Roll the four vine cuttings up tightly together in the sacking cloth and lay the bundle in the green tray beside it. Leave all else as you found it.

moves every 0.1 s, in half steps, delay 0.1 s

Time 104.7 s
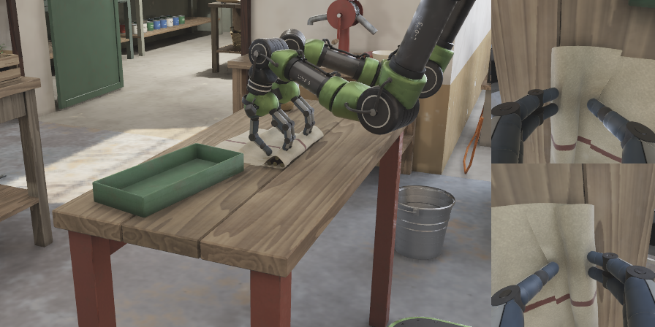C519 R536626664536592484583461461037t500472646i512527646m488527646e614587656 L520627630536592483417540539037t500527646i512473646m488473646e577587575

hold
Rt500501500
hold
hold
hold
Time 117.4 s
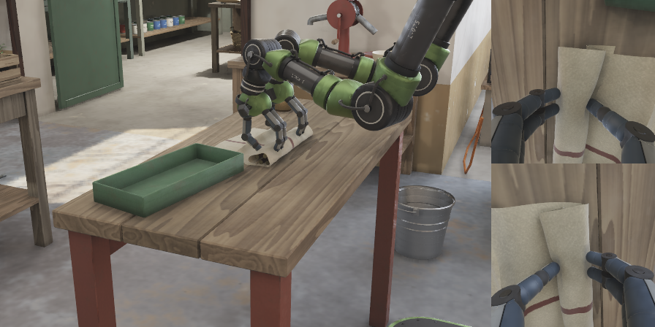C519 R531627667535592484583461460036t500473645i512526646m488526646e609585658 L515628633535592483417539539034t500526645i512475646m488475646e573585578

R492496503496500494500 L492496503498500495500
R495496502 L495496502
L499498502499500497500
hold
hold
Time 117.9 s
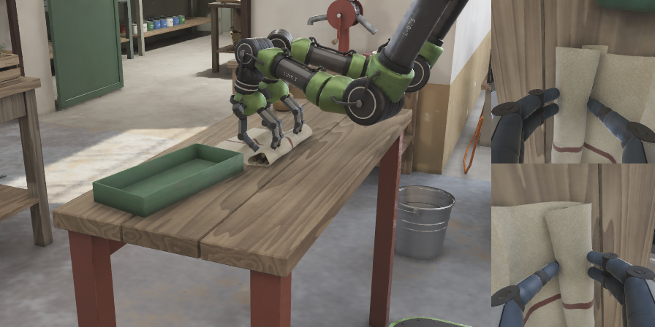C519 R530626667539590482582457461037t500473645i512526646m488526646e607584658 L514627633539590482418543539036t500528645i512474646m488474646e570584580

hold
L501500498
hold
hold
R505498498504500506500t500494500i500506500m500506500 L505498498503500508500t500506500i500494500m500494500
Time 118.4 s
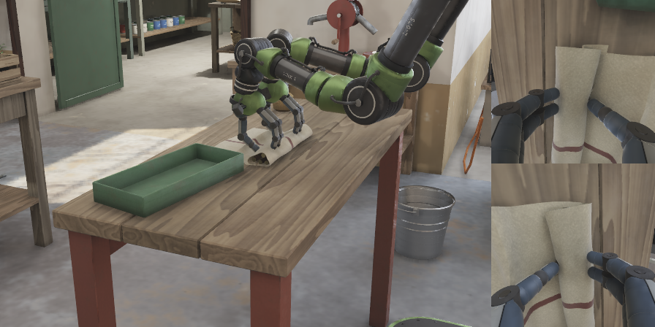C519 R529626667539590482582457461037t500473645i512526646m488526646e607584658 L513627633539590482418543539036t500528645i512474646m488474646e570584580

R509496495508500512500t500495500i500505500m500505500 L511496496507500514500t500505500i500495500m500495500
R514498493512500523500t500492500i500508500m500508500 L514498493511500525500t500508500i500492500m500492500
R517500490516500533500t500496500i500504500m500504500 L517500490516500533500t500503500i500496500m500496500
R519504491518500539500t500494500i500506500m500506500 L519506491518500539500t500506500i500494500m500494500
R519506491521500542500 L519508491519500541500
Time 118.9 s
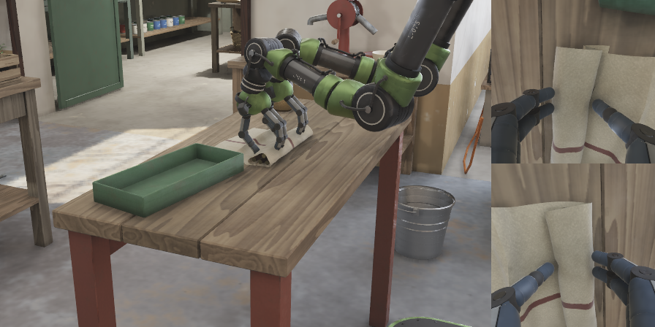C519 R531627666526596488587472459051t500465645i512534646m488533646e618588656 L515627633525596488413528541051t500535645i512467646m488467647e579589573

R517510492521500542500 L517510492521500542500
R514512493519500541500t500504500i500497500m500497500 L516510494521500542500t500496500i500503500m500503500
R511510496517500536500t500504500i500497500m500497500 L511508494517500536500t500496500i500503500m500503500
R508506497514500528500t500503500 L509506495514500528500t500497500
R507502499511498520500m500499500 L505502498509500519500
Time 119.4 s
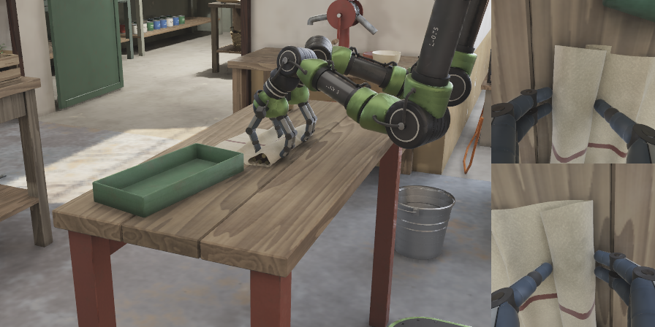C519 R533629665498600501590502457052t500465645i512534646m488535646e635593653 L517629632498600500409498542052t500535645i512466646m488466647e593593561

R505500498507500514500t500503500i500497500m500497500 L505500498507500514500t500496500i500503500m500503500
R506500496507500514500t500505500i500496500m500496500 L505498498507500514500t500495499m500504499
R506498496507500514500 L505498498507500514500t500495499i500504499
R505496498t500505499i500496499m500496499 L505496498t500495499i500504499m500504499
R503494499501500503500t500505499i500496499m500495499 L503496499501500503500i500504500
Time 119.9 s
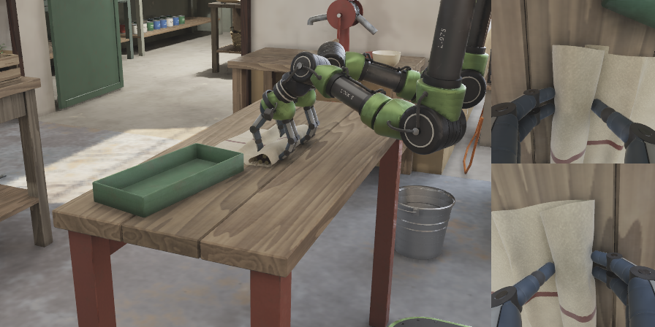C519 R534629665486599507589515458043t500470645i512530646m488531646e642593653 L518629631486599506410485542043t500530645i512470646m488470646e597593557

R500494500496500494500i500496500 L499494502497502492500t500497500m500503500
R496496500491500485500t500503500m500496500 L495494502493500486500t500497500m500503500
R495496502489500480500t500503500i500497500 L495494502491500481500i500503500m500503500
R495494502488500477500t500503500m500497500 L496496500488500477500t500497500i500503500m500503500
R495494502489500475500i500497500m500496500 L496496500489500475500t500497500i500503500m500503500
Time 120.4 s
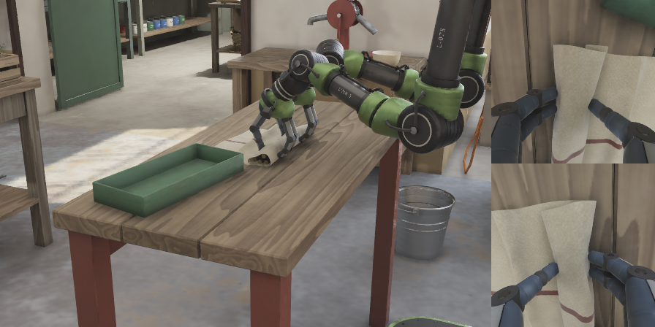C519 R533628665494600503590507457037t500474645i512527646m488528646e636593653 L517629632494600502410493542038t500528645i512472646m488472646e593593561

R495494502489500475500t500503500 L496496500489500475500t500496500m500503500
R494496504489500475500i500497500 L495496502488500477500i500503500m500503500
R494496504488500477500t500504499i500497499m500496499 L495496502488500477500m500504500
R494496504490500478500 L494496504488500477500t500496499i500504499
R497496503490500478500i500497499 L494496504488500477500
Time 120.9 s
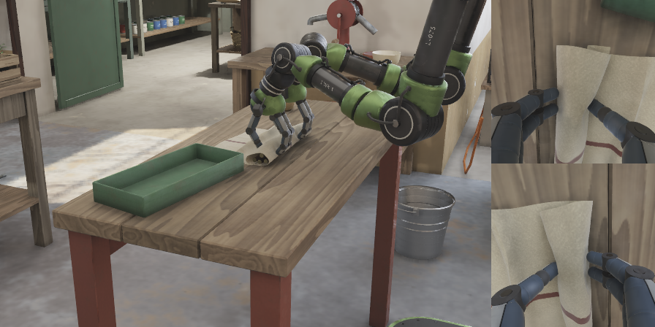C519 R532627666511599495590488457034t500475645i512526646m488526646e624590655 L516628632510599495410512542036t500527645i512473647m488474646e585591569

R495496502490500478500i500497500 L495496502490500478500t500496499m500504499
R495496502491500481500 L497496503491500481500
R495496502492500483500t500502500m500497500 L497496503492500483500
R497496503493500486500t500502500m500497500 L497496501495500487500t500497500i500502500
Rt500502500m500497500 L500498500495500491500i500502500
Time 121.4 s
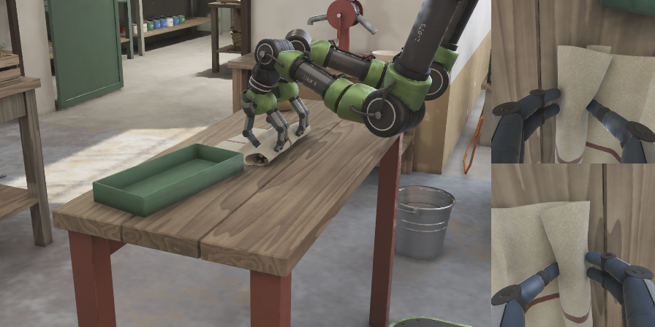C519 R531627666525596489587473459030t500477644i512524646m488524646e616588656 L515627633524596488413527541031t500524644i512476646m488476646e578588574

Rt500503500i500497500m500497500 Lt500497500i500502500m500503500
Rm500497500 Li500502500
Li500503500m500503500
Rt500503499i500497499m500496499 Lt500497500
hold
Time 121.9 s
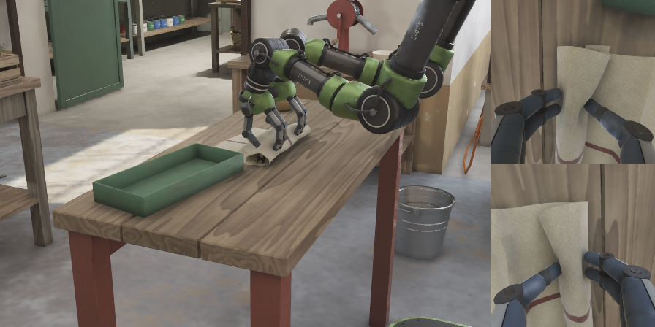C519 R531626666527595488586470459026t500479644i512522646m488522646e615587656 L515627633527595487414530540028t500523645i512478646m488477646e577587575

Lt500497499m500503499
Lt500496499i500503499m500504499
Ri500498500
Lm500503500
Li500502500
